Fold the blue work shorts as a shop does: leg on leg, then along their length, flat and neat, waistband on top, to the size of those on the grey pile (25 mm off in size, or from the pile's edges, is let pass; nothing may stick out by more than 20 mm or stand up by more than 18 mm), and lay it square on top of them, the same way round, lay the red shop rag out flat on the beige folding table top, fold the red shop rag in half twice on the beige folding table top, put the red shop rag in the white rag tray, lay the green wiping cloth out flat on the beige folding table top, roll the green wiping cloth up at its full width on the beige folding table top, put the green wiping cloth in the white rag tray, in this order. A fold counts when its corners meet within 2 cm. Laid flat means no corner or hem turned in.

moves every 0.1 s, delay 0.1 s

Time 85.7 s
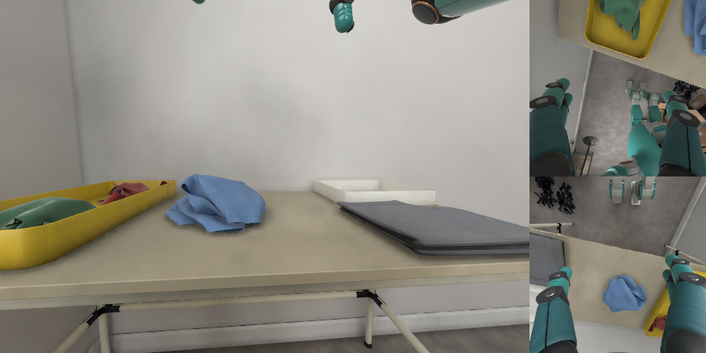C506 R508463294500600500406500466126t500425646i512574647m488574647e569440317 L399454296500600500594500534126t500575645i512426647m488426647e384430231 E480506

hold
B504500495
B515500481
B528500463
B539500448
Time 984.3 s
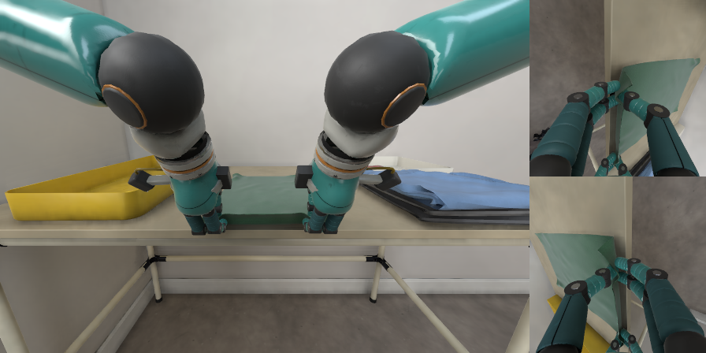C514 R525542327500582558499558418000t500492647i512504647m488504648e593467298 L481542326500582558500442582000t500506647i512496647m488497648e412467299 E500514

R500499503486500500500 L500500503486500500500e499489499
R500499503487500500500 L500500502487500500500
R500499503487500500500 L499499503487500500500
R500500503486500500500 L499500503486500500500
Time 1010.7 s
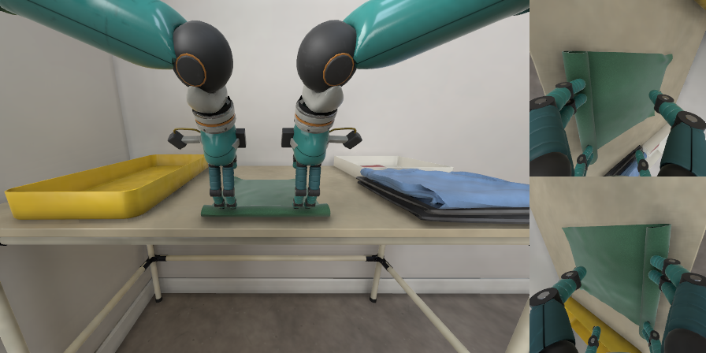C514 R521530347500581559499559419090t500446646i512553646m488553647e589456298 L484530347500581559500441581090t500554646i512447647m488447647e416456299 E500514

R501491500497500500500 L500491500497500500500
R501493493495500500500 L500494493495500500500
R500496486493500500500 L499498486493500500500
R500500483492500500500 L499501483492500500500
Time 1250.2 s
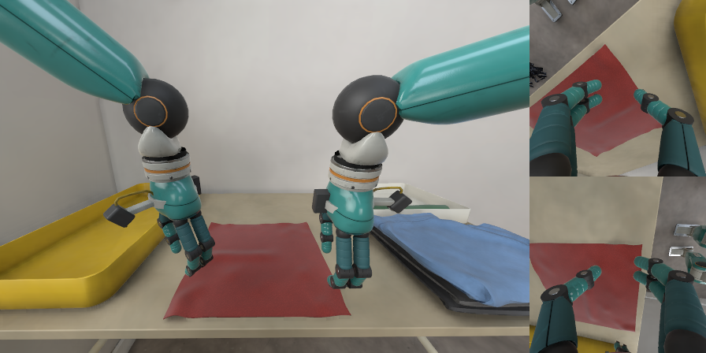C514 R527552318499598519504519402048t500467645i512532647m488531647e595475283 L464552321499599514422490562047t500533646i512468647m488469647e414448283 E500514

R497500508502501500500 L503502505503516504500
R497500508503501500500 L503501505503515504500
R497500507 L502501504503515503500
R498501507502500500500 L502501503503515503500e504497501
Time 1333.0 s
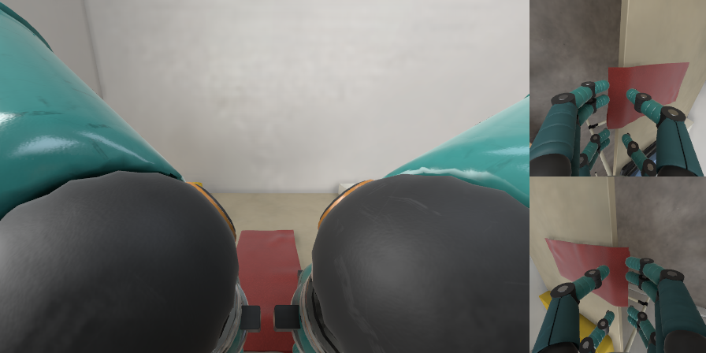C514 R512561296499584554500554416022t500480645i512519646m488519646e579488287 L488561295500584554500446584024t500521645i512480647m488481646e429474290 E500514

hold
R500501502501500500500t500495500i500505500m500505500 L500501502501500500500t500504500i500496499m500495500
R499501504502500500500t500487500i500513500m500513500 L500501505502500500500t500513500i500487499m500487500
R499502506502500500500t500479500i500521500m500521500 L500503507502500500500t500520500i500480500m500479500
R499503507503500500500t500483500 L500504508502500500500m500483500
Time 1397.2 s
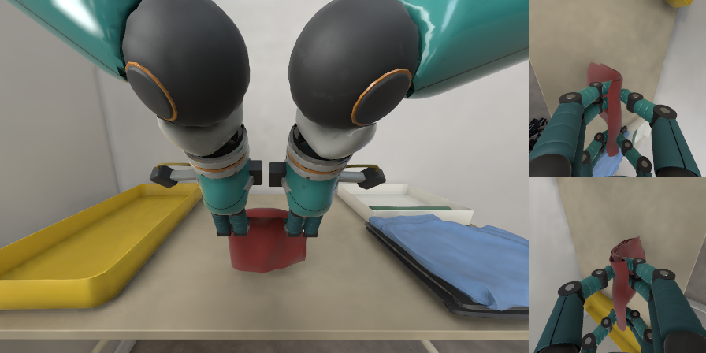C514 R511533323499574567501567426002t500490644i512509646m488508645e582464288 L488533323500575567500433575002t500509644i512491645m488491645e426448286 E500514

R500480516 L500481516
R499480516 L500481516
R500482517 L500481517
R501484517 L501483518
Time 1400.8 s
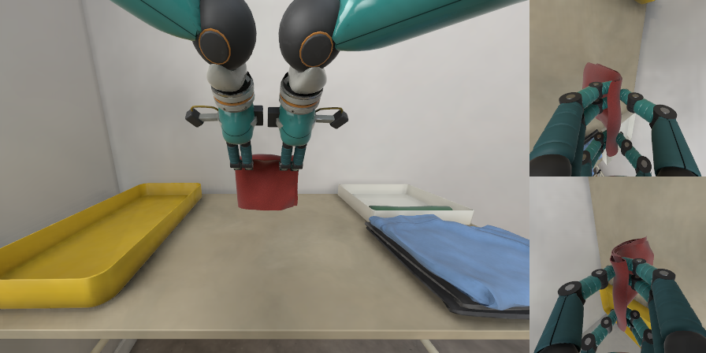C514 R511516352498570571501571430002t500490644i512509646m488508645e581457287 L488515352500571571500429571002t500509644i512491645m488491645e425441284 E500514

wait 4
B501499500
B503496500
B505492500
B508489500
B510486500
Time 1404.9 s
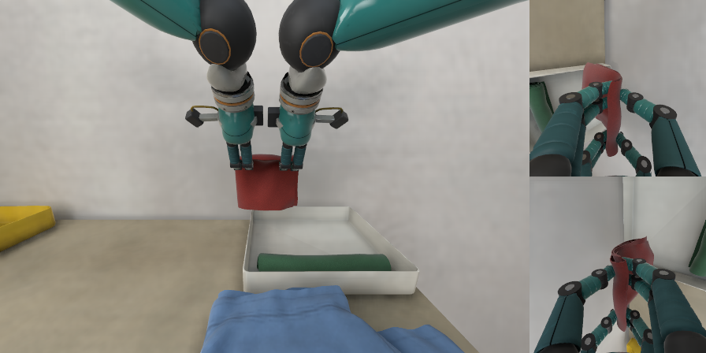C514 R511515352499570571500571430002t500490644i512509646m488508645e580457287 L488515352501571571500429571002t500509644i512491645m488491645e425441285 E500514

hold
hold
hold
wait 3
R505500504 L504500504
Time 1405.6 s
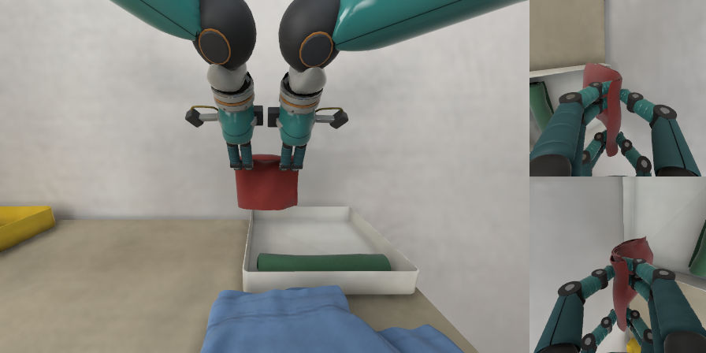C514 R511516352499570571500571430002t500490644i512509646m488508645e580457287 L488515352501571571500429571002t500509644i512491645m488491645e425441285 E500514

R510500509501500500500 L509500508501500500500
R515502514 L515502512
R518503517502500500500 L517503515502500500500
R518503517 L517504516502500500500
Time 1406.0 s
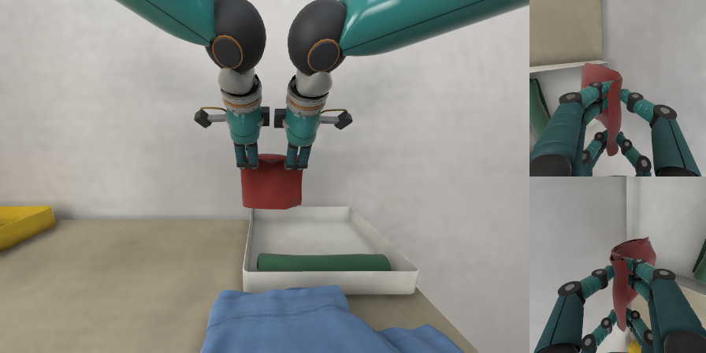C514 R515516356499570572500572430002t500490644i512509646m488508645e583458286 L492515356501570571500429570002t500509644i512491645m488491645e429443286 E500514

R516504515502500500500 L515505516502500500500
R514505515502500500500 L514506515502500500500
R512505515502500500500 L513507514502500500500
R509506515502500500500 L511507514502500500500
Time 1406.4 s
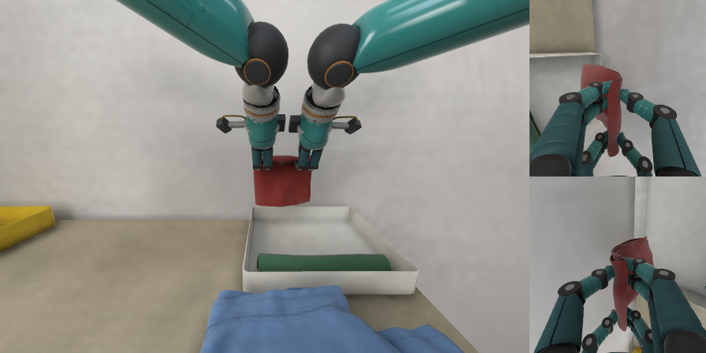C514 R522518363499568573500573432002t500490644i512509646m488508645e586460285 L498517363500568573500427568002t500509644i512491645m488491645e437448288 E500514

R508508514 L508507514502500500500
R507510513501500500500 L507509514
R507512514502500500500 L508512514501500500500
R507514514 L507514513502500500500
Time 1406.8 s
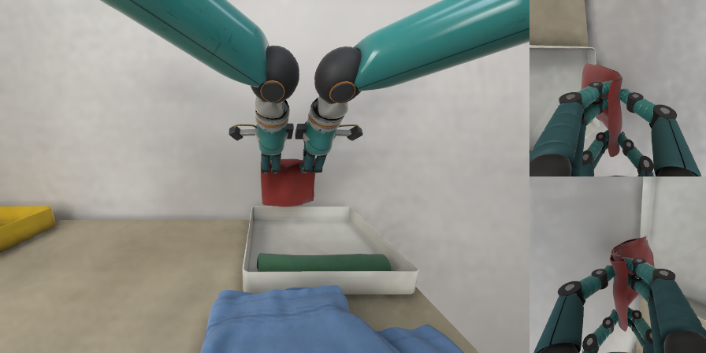C514 R526521369499566575500575434002t500490644i512509646m488508645e587463286 L503521369500567575500425567002t500509644i512491645m488491645e443453290 E500514

R506514513502500500500 L505514512
R504514510 L503514510502500499500
R502514507501500500500 L502514507
R501512505 L501513504
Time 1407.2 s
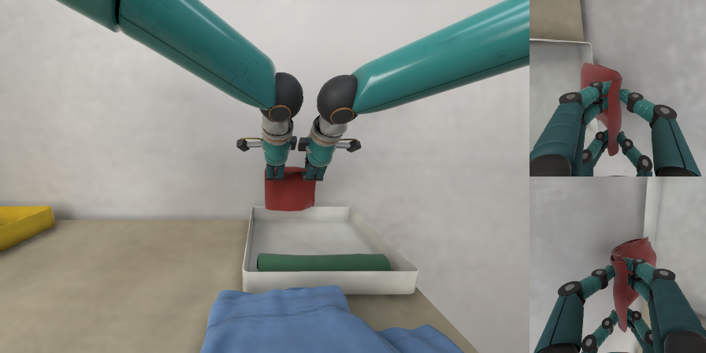C514 R529527375499565576500576435002t500490644i512509646m488508645e585468286 L505527374500565576500424565002t500509644i512491645m488491645e448460290 E500514

R500511503 L501512502
R500511501 L500512502
R500511501 L500511502
R500511501 L499511501
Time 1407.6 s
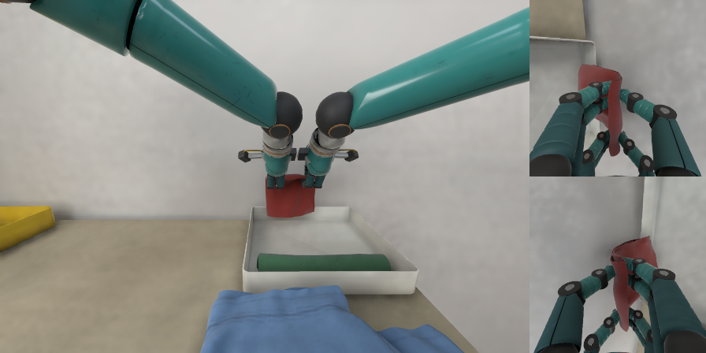C514 R529532376499564577500577436002t500490644i512509646m488508645e584471287 L505533376500565576500424565002t500509644i512491645m488491645e450465291 E500514

R499510501 L499510501
R499508500 L500508500
R500506498 L500507498e503501500
R500506496 L500507495
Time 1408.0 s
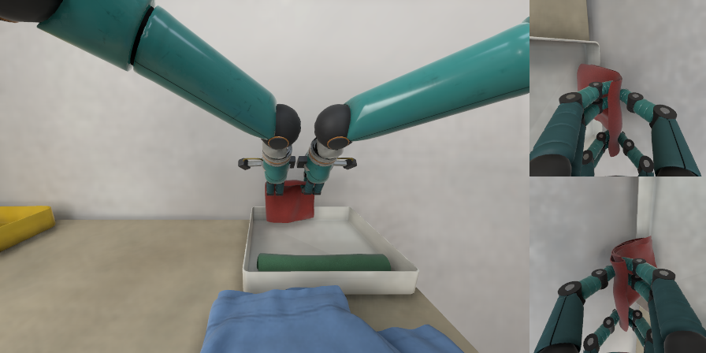C514 R529537377499564577500577436002t500490644i512509646m488508645e583474287 L505537376501564576500424564002t500509644i512491645m488491645e450468291 E500514

R500506494 L500506494
R500506493 L500506494
R500506494 L499505494499500500500
R500505494499500500500 L500505494
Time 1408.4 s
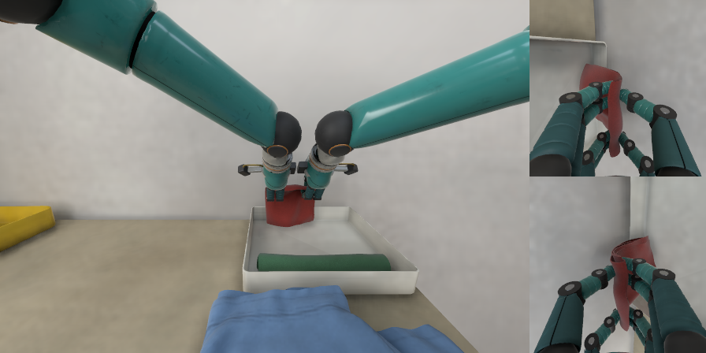C514 R529539374499564577500577436002t500490644i512509646m488508645e584475287 L505540374501564576500424564002t500509644i512491645m488491645e450468291 E500514

R500505493497500500500 L500505493498500500500
R500505493497500500500 L500504492497500501500
R500504493498500500500 L500503493
R501504493498500500500 L501503494498500500500
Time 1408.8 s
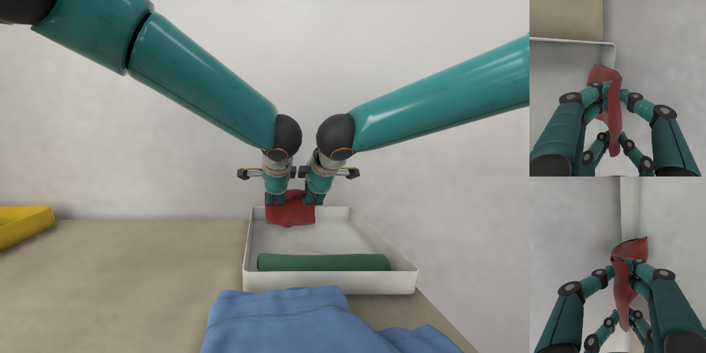C514 R529542372499566575500575434002t500490644i512509646m488508645e585476287 L505542371500567574500426567002t500509644i512491645m488491645e450468291 E500514

R501503495 L500503495
L500501497
hold
R500500500
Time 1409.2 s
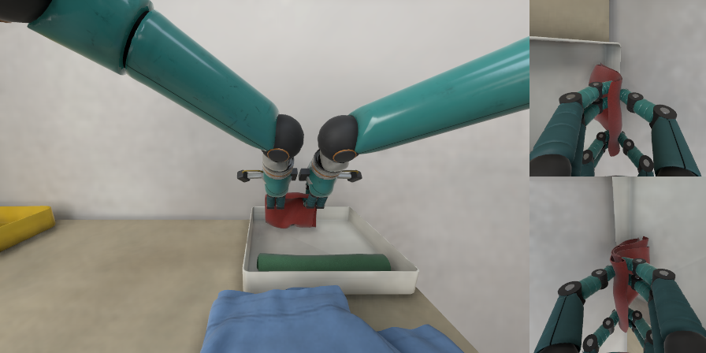C514 R529543369499568574500574432002t500490644i512509646m488508645e586476286 L505543369500568573500427568002t500509644i512491645m488491645e449468291 E500514

L500500500
hold
hold
hold
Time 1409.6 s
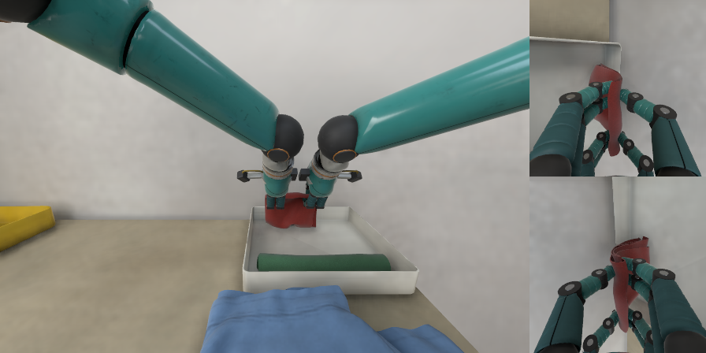C514 R529543369499568574500574432002t500490644i512509646m488508645e586476286 L505543369500568573500427568002t500509644i512491645m488491645e449468291 E500514

hold
R500501498499500500500 L500501498499500500500
R500501496498500500500 L499502496498500500500
R500502494497500500500 L499502494497500500500
R500503493496500500500 L500503493496500500500
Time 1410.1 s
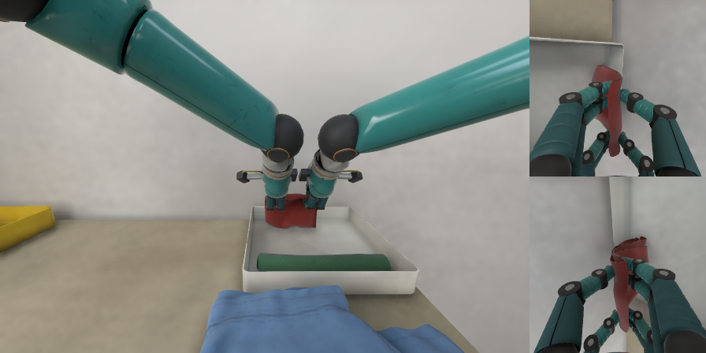C514 R529543368499569572500572431002t500490644i512509646m488508645e586475286 L505544367500570572500428570002t500509644i512491645m488491645e449467291 E500514

R500504493496500500500 L500504493496500500500
R500504493496500500500 L500504493496500500500
R500504493495500500500 L501505493495500500500
R500504493495500500500 L501505493495500500500
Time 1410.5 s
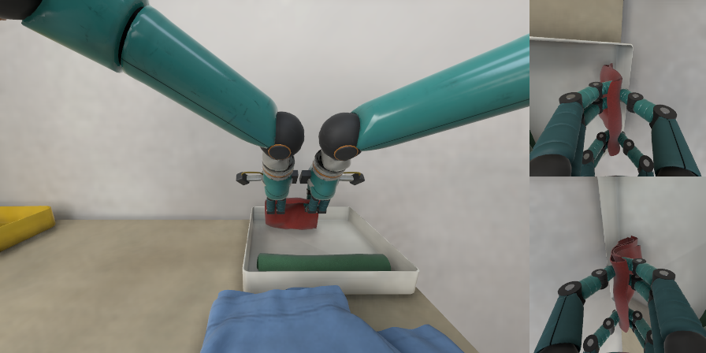C514 R529545365499574568500568426002t500490644i512509646m488508645e586475286 L505545364500574567500433574002t500509644i512491645m488491645e448467291 E500514

R500505493495500500500e499496500 L501506493495500500500
R500506493495500500500 L500506493495500500500
R500507494495500500500 L500507494495500500500
R500509494495500500500 L499508494495500500500
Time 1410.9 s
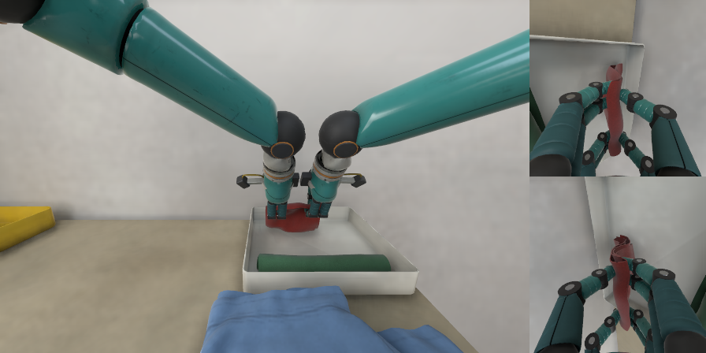C514 R529548362499579562500562421001t500490644i512509646m488508645e586474286 L505548361500579562500438579002t500509644i512491645m488491645e448468291 E500514

R500508494495500500500 L500508494495501500500
R499507494494500500500 L500507495495500500500
R499507494494500500500 L500508496494500500500
R500507495495500500500 L500507496494500500500
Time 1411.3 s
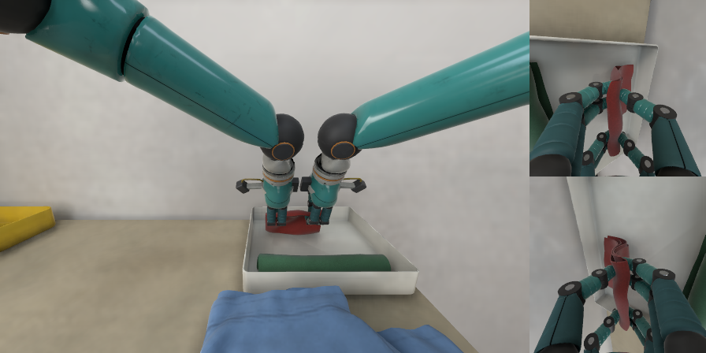C514 R529552359499583555500555417001t500490644i512509646m488508645e585474286 L505552358500583555500445583002t500509644i512491645m488491645e448469291 E500514

R501508496495500500500 L500507496495500500500
R500508496495500500500 L500507495495500500500
R500507496495500500500 L500508496495500500500
R500507496495500500500 L500508497495500500500
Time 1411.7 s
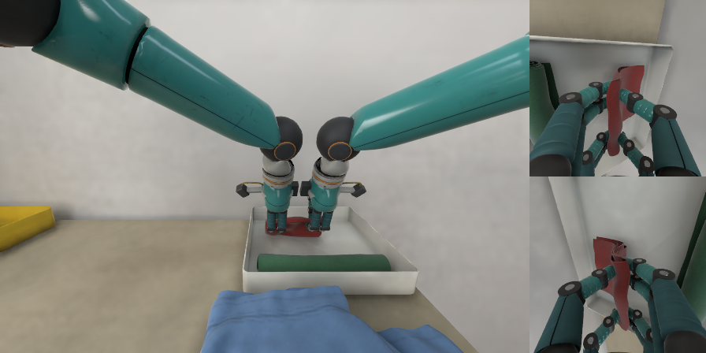C514 R529555357499587549500549413001t500490644i512509646m488508646e584475287 L505555356500588548500452588002t500509644i512491645m488490645e448472291 E500514

R500507497495500500500 L500508496495500500500
R500507497495500500500 L500507496496500500500
R501507498496500500500 L500506497496500500500
R501507498496500500500 L499506498496500500500
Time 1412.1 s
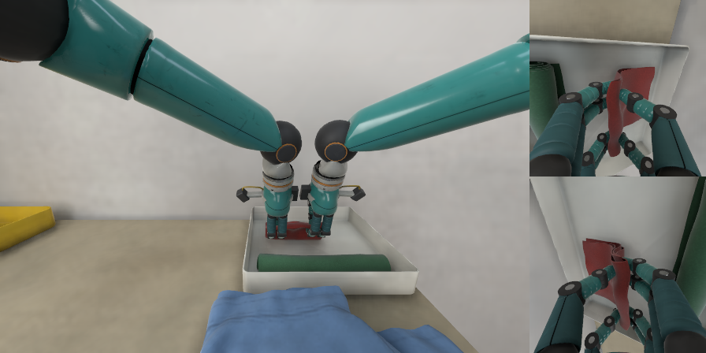C514 R529558355499591542500542409001t500490644i512509646m488508646e583477287 L505559354500591542501458591002t500509644i512491645m488490645e449475291 E500514

R500506498497500500500 L499506498497500500500
R500505498497500500500 L500505499497500500500
R500505499497500500500 L500504499497500500500
R500505499498500500500 L500504499497500500500
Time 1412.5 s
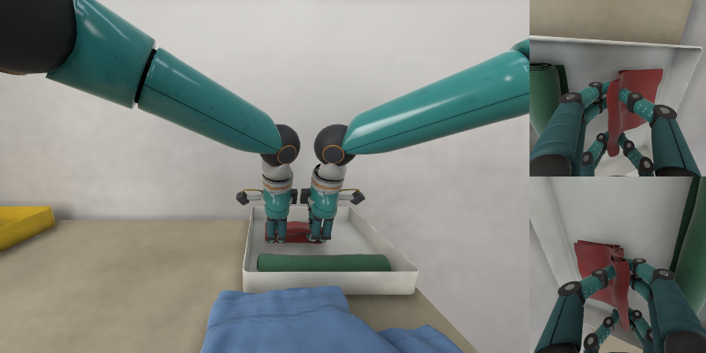C514 R529561354499593537500537407001t500490644i512509646m488508646e582478287 L505561354500593537500463593002t500509644i512491645m488490645e450477291 E500514

R500504499498500500500 L500504500498500500500
R501502500 L500503500499500500500
R501501500499500500500
hold
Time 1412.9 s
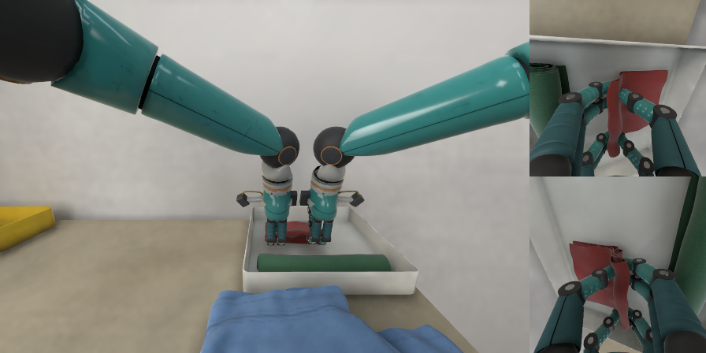C514 R529562354499594535500535406001t500490644i512509646m488508646e581479287 L505562353500594534500466594002t500509644i512491645m488490645e451479290 E500514

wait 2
Rt500503499i500498499m500498499 Lt500498499i500501500m500501500
Rt500495501i500505500m500506500 Lt500506501i500495501m500495501
Rt500490502i500510501m500511501 Lt500511501i500490501m500490501
Rt500489502i500511501m500512501 Lt500512502i500490501m500490501
Ri500508501m500508501 Lt500508501
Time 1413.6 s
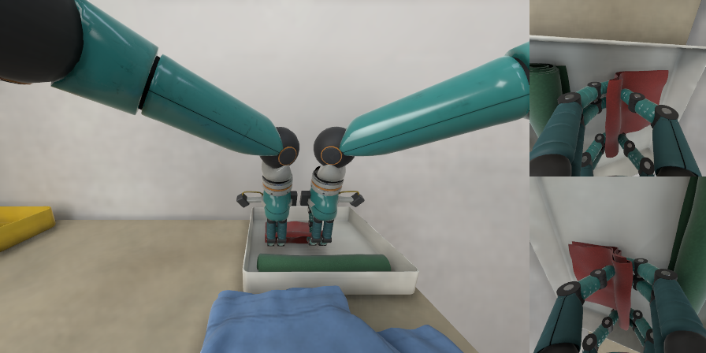C514 R529563354499594534500534406009t500487644i512513646m488512646e581479288 L505563353500594534500466594010t500513644i512487646m488487646e451479290 E500514

Ri500503500
Li500499500
hold
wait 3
R499499499499500500500 L500500499498500500500
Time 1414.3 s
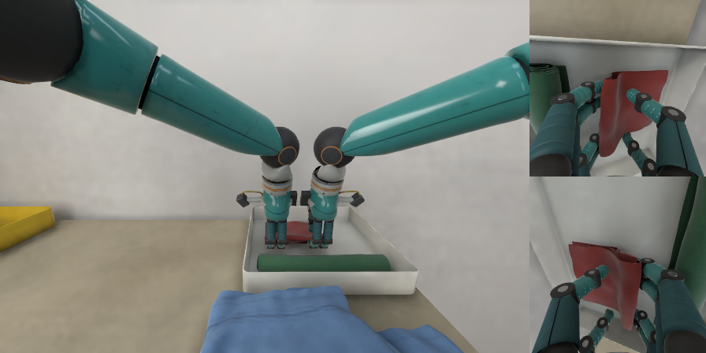C514 R529563354499594535500535406024t500479646i512520647m488520647e581479287 L505562353500594535500465594024t500521645i512480647m488480646e451479290 E500514

R499499499497500500500 L500499498496500500500
R500498498495500500500 L500498497495500500500
R500497496494500500500 L500496497495500500500
R500496496494500500500 L500496497494500501500
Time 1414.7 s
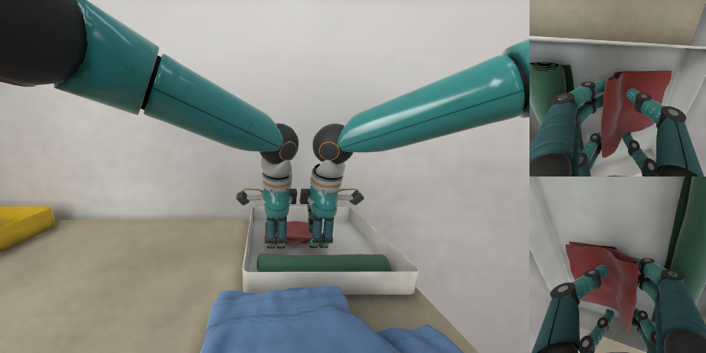C514 R529562353499596529500529404024t500479646i512520647m488520647e580479288 L505562352500596529500471596024t500521645i512480647m488480646e451479290 E500514

R500495496494500500500 L500496497494500500500
R500495497494500500500 L500496496494500500500
R500495497494500500500 L500495496494500500500
R500494496494500500500 L501494496494500500500
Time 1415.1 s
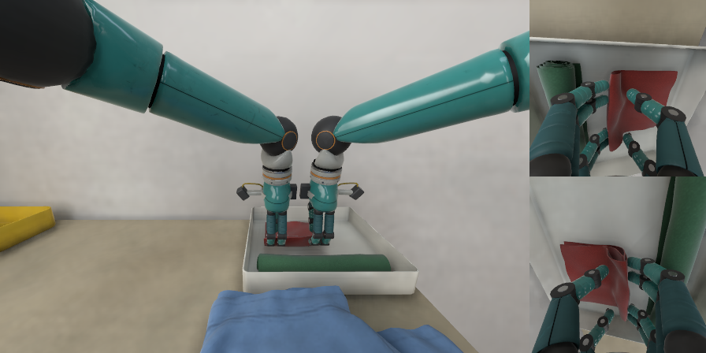C514 R529560351499598521501521402024t500479646i512520647m488520647e579479288 L505560351500598520500480598025t500521645i512480647m488480646e453480290 E500514

R499493496495500500500 L500493496495500500500
R500492497496500500500 L500491497496500500500
R500491496496500500500e498492501 L500491497496500500500e503493500
R501491496497500499500 L501491495497500500500
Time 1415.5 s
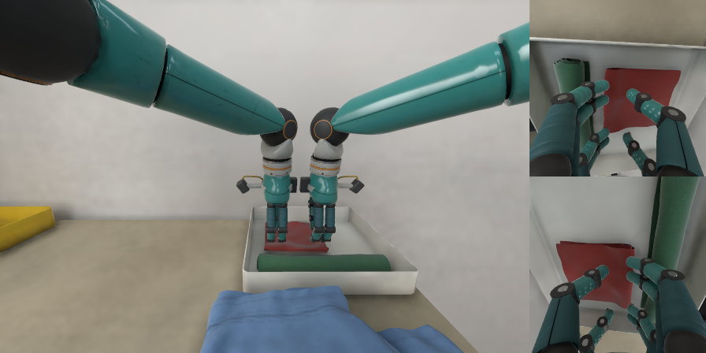C514 R529557349499599513501513401024t500479646i512520647m488520647e578478289 L505557349500599513500487599025t500521645i512480647m488480646e454479290 E500514

R502491495497500499500 L501491494497500500500
R504491493497500500500 L500490493497500500500
R506490493498500500500 L500490492498500501500
R509490491498500500500 L502490491498500500500
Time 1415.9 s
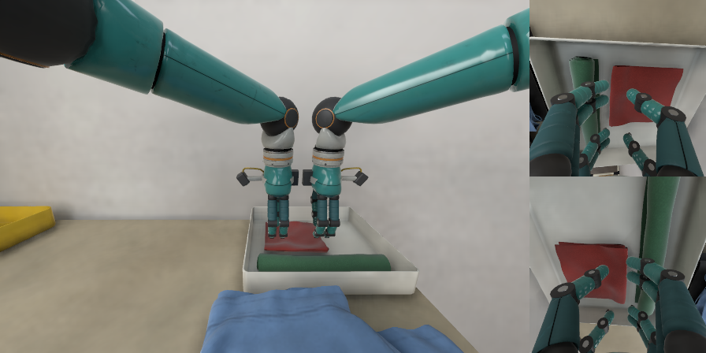C514 R530552347500600509501509400024t500479646i512520647m488520647e579474289 L506552346500600509501491600025t500521645i512480647m488480646e454476290 E500514

R510490489497500500500 L503490490498500500500
R509491491 L503491491498500500500
R508493493499500500500 L502493492498500500500
R504497496499500500500 L501496496
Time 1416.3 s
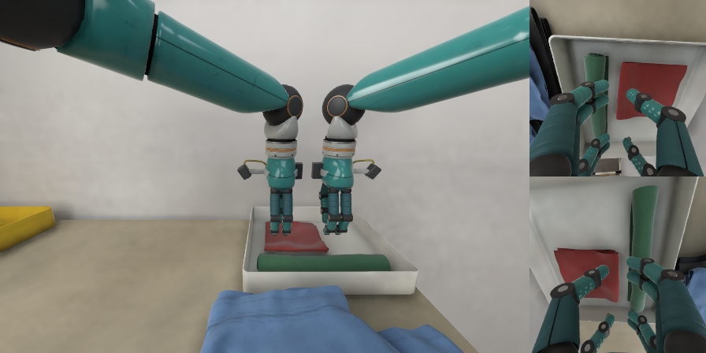C514 R534548342500600506501506400024t500479646i512520647m488520647e584471287 L507548342500600506501494600025t500521645i512480647m488480646e452472291 E500514

R501499499
hold
hold
R505500497498500500500t500492500i500508500m500508500 L502501496499500500500t500509500i500491500m500491500
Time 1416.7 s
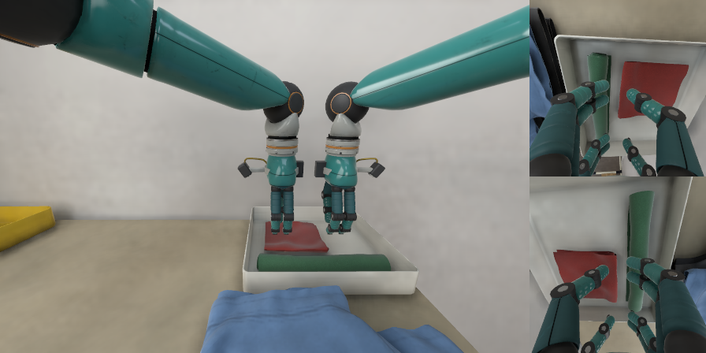C514 R535548342500600506501506400024t500479646i512520647m488520647e585471286 L507548341500600505501495600025t500521645i512480647m488480646e451472291 E500514

R510501493497500500500t500490500i500511500m500510500 L503502493497500500500t500510500i500489500m500490500
R514503490496500500500 L504502491495500500500m500491500
R516504489495500500500 L505503490495500500500i500495500
R515505490494500500500i500502500 L505505490494500500500
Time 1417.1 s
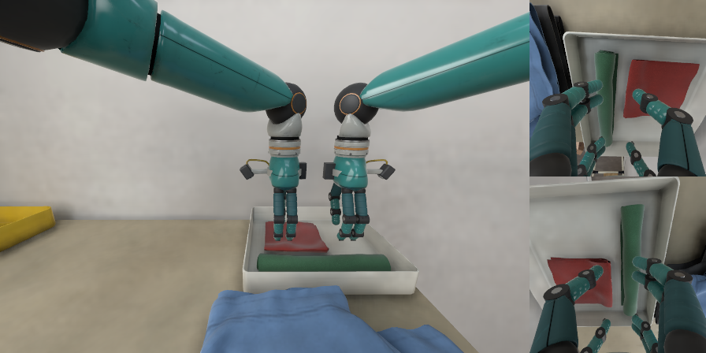C514 R540549338500600501501501400042t500470646i512529647m488529647e588471285 L508548338500600500500500600043t500531645i512470647m488471647e452473290 E500514

R513505492494500500500m500501500 L504506491494500500500
R510506493494500500500 L503506493494500500500
R507506495494500500500 L502506494494500500500
R504508496494500500500 L500508495495500500500
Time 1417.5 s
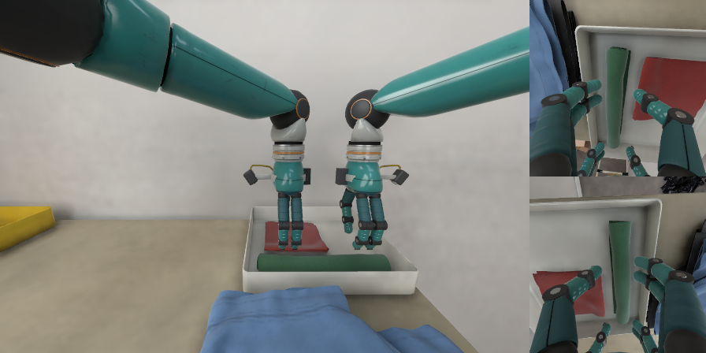C514 R545551335499600492501492400044t500469646i512530647m488530647e591472284 L510551334500600491500509600045t500531645i512470647m488470647e456476290 E500514

R501510497495500500500 L499510497496500500500
R500512498496500500500 L500511498496500500500
R501513499497500500500 L500512498497500500500
R500512499498500500500e494504502 L500512499498500500500
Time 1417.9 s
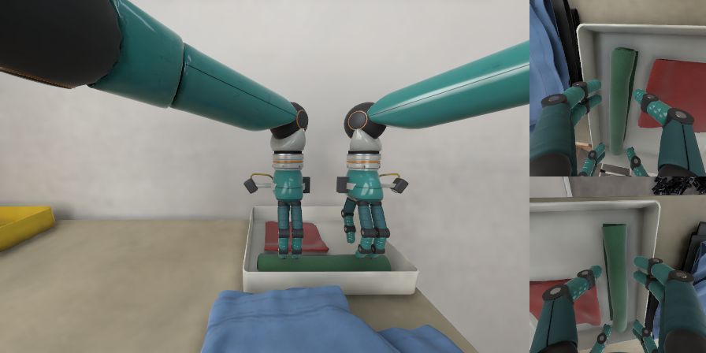C514 R546556333499599485501485401044t500469646i512530647m488530647e589476285 L510555333500599484500516599045t500531645i512470647m488470647e459480289 E500514

R500510500 L500511500
R500508501 L500509500499500500500
R500510500 L500509500
R500509500 L501508500
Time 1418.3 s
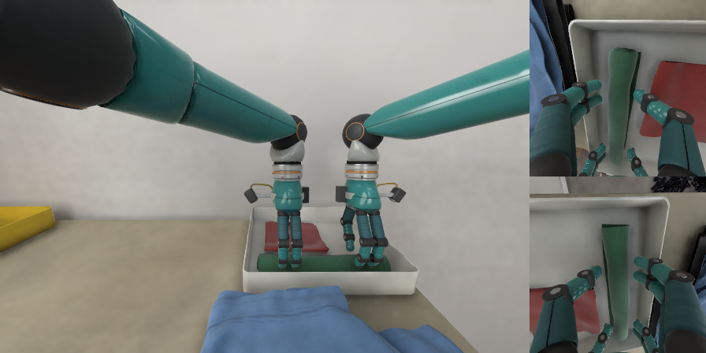C514 R546560333499599483501483401044t500469646i512530647m488530647e587478285 L510560332500598482500518598045t500531645i512470647m488470647e463484287 E500514

R500507500 L501507500
R500506500 L500506500
R500505500 L500506500
R500504500 L500505500
